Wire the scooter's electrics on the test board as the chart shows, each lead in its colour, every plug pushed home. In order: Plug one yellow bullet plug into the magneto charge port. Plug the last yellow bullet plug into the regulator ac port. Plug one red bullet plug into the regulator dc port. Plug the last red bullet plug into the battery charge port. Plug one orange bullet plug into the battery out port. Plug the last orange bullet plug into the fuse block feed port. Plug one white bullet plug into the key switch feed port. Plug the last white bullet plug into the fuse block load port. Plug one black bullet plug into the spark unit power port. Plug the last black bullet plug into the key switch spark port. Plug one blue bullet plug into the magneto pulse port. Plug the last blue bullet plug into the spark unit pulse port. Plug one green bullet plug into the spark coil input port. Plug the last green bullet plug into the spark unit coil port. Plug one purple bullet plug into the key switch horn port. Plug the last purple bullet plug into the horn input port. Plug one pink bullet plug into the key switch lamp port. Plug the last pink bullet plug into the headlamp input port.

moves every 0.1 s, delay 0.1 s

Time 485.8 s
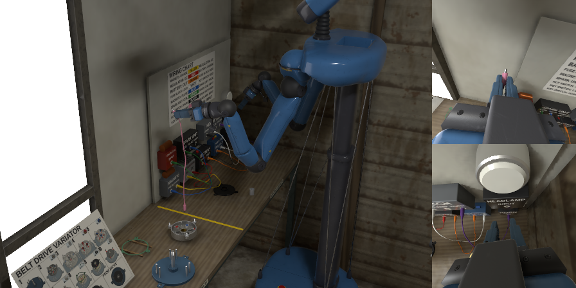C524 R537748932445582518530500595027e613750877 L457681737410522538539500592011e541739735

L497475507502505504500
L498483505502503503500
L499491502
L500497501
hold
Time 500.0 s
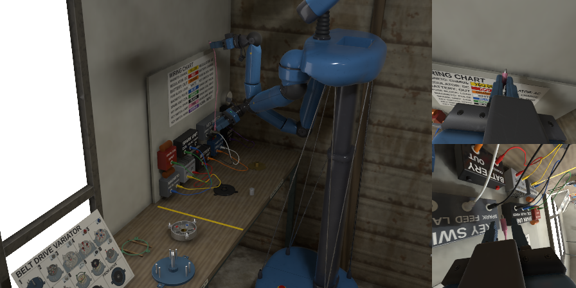C524 R499753863420547464543504410033e618753862 L494642865413523543544500590011e549708833

hold
R500499500500500500468
hold
hold
hold
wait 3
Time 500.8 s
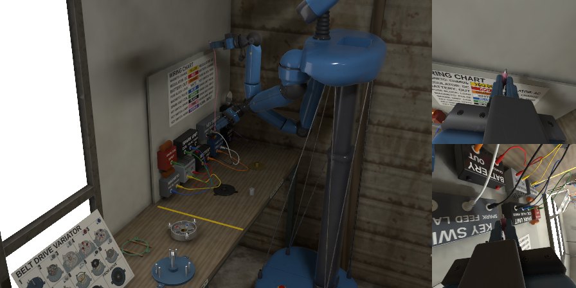C524 R499753863420547464543504410011e618753863 L494642865413523543544500590011e549708833

hold
R503499503503499500500 L501505500
R507498506507498501500 L502511500500499499500
R509496510510497501500 L503517500499499498500
R511495512513495501500 L504521500499500498500
R513495515515494501500 L504525501499500498500
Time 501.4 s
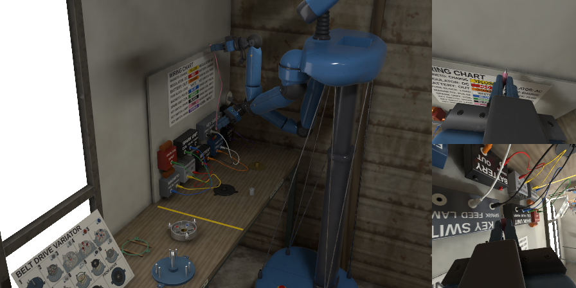C524 R502751866420550466546515413011e619753863 L495648865413525542544500590011e551714830

R514495516515494501500 L504527502498500497500
R514495516516494501500 L504528502498500496500
R514495516516494501500 L504528501499500496500
R514496516515494501500 L504528501499500497500
R514496516515493500500 L505527501498500497500
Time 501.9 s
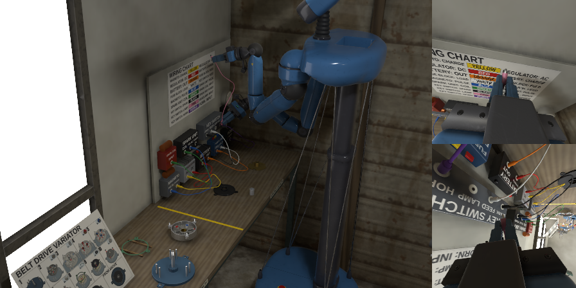C524 R510749875422557473555541427011e620753863 L497663866415531542544499590011e556724824

R513497515516493500500 L505527501498500496500
R512497514516493500500 L504527502498500496500
R511498513515492500500 L504527502498500496500
R511498513515492500500 L504528503498500495500
R511498514515493499500 L504528503498500495500
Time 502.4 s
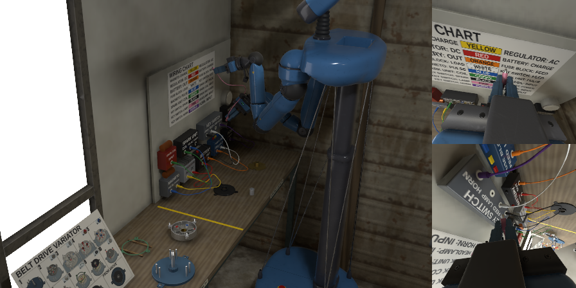C524 R517747883425564480564559451011e620753864 L500678867417539540544500590011e560731817

R511498515515492499500 L505528503497500495500
R511499515515491498500 L505527503497500495500
R511500516514491496500 L505527503497500495500
R509501515514492495500 L505527502497500494500
R508501515514492496500 L505528502497500494500
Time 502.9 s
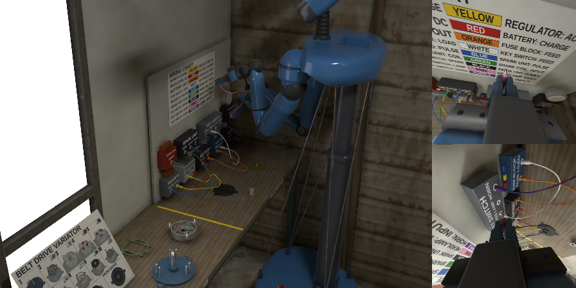C524 R523747892431571488572567480011e618753866 L502694869421548538544500590011e563736812

R508502514514491496500 L505528503497500494500
R508502514514491497500 L505528503497500493500
R508502515514490498500 L506528503497500493500
R508501516514490499500 L506527504497500493500
R508502516513490499500 L506527505496500493500
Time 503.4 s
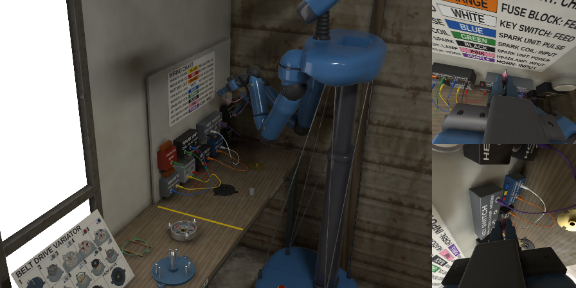C524 R527748900436577496576564512011e617753868 L505710871428560535543500590011e565740807

R508503516513490499500 L505528504496500493500
R507504516513490498500 L505527505497500493500
R507504516514490496500 L505527505497500493500
R506505517514491495500 L505527506497500494500
R505506516513491495500 L504527507497501494500
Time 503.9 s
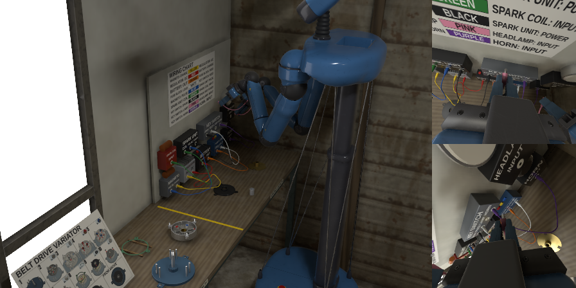C524 R531750909439579504573554542011e617752869 L508725874437571530543500590011e566741805

R504506515512490495500 L505526508497501493500
R505506515512489494500 L505525509497500493500
R505506515511488494500 L505525509497500494500
R505506515510488494500 L506525509497500494500
R505506514510489493500 L506525509497500493500
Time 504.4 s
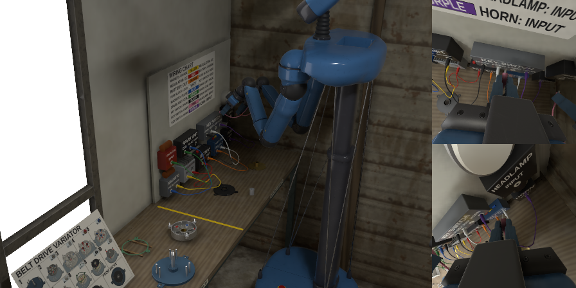C524 R534754918446584510566534567011e615752872 L510740879446580526543500590011e566741805

R505506514511489493500 L505525509497500493500
R505505514511488494500 L504526508497500493500
R505505514511489494500 L503526507497500493500
R504507515512489494500 L500526508497501494500
R502510517512490495500 L497524509497500494500
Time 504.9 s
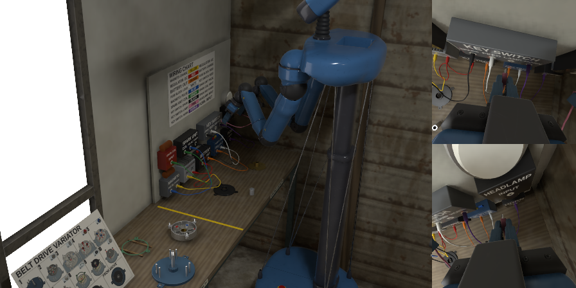C524 R536757926453587517552511585011e614751873 L512755884457588521543500590011e565740806

R496513519508493496500 L495520509498500494500
R490515519504496498500 L495517508498500495500
R487513514 L495513506498500497500
R489508509 L496509504499500498500
R494503504
